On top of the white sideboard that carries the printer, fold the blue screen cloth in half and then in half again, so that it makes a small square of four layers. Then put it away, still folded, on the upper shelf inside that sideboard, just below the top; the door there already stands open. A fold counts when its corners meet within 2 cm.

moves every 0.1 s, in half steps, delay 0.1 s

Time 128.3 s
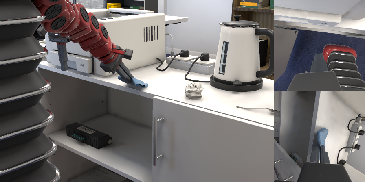C517 R494587569543569558541428556002e447521486 L432585598504600507586500449000e393511559

R504454508478500516500
R500450510475502516500
R490444510473502519500
R478440509470504523500
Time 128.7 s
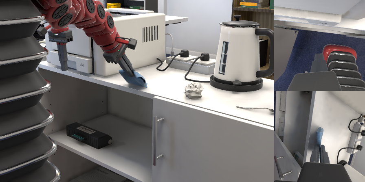C517 R495580570537578550547438563002e450517492 L432585598504600507586500449000e393511559

R455444506473506522500
R434454505476508519500
R414468505481510516500
R403480502483510512500
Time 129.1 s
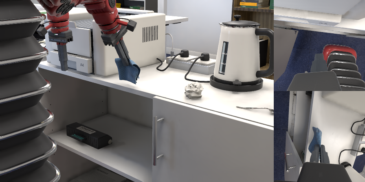C517 R488572572530588538555452569002e447510501 L432585598504600507586500449000e393511559

R399486501486510512500
R402488501490510510500
R428492498492506507500
hold
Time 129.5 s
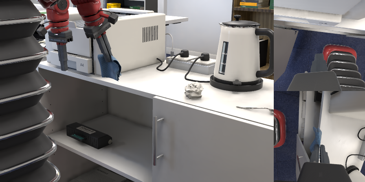C517 R472570572526592530561460569002e441506504 L432585598504600507586500449000e393511559

R484496498
R495498496499500502500
hold
hold
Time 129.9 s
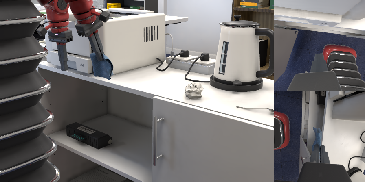C517 R469570572526592528562462569002e440506505 L432585598504600507586500449000e393511559

hold
hold
hold
hold
